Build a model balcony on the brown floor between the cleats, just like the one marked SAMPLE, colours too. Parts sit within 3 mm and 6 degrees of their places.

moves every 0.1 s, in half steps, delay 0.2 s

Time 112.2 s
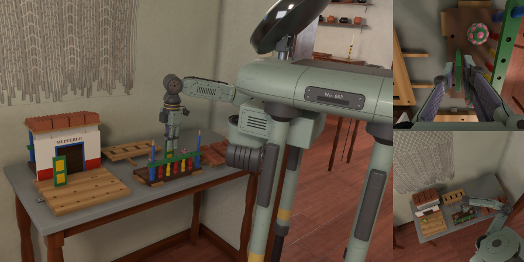C519 R486625567500600500564500423016e574580581

R479428485500500500510e471452493
R453444469e446456498
R428466455e420464503
R412476444e402464500
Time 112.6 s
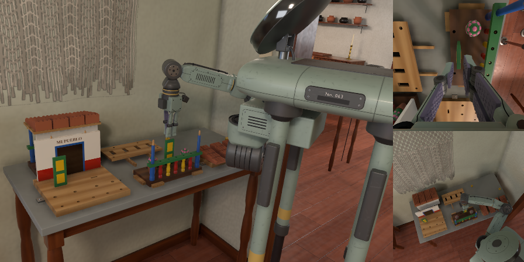C519 R484612566500600500564500423017e571573580

R406484438e397468496
R403488435e392472490
R400492436e392476484
R402494437e394480478
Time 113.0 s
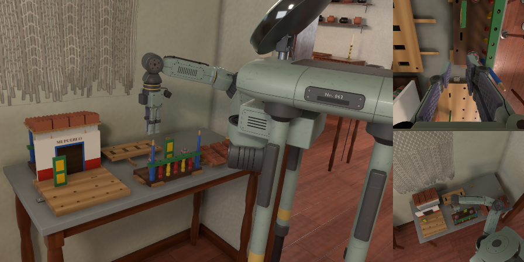C519 R468606555501600500564500423026e552565579

R404496438e395484473
R400496436e395488466
R401498439e393510468
R400500436e386526463
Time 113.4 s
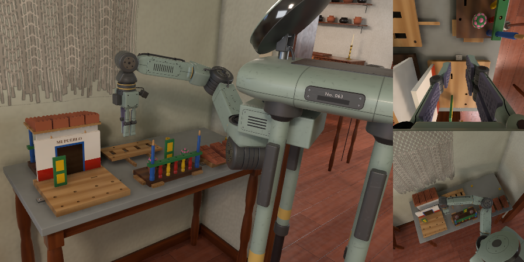C519 R445604540501600500564499423026e529561575

R402504437e394522456
R402506437e402510443
R402506437e409504435
R404510438
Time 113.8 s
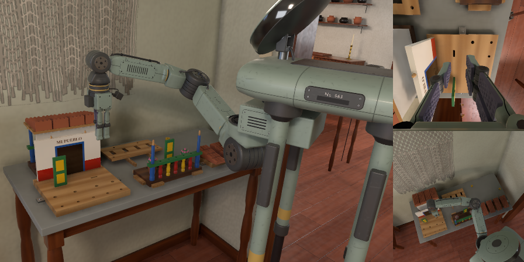C519 R425604527501600500564499423026e506563566

R407518441
R416526445
R436530462
R461532478e471514470
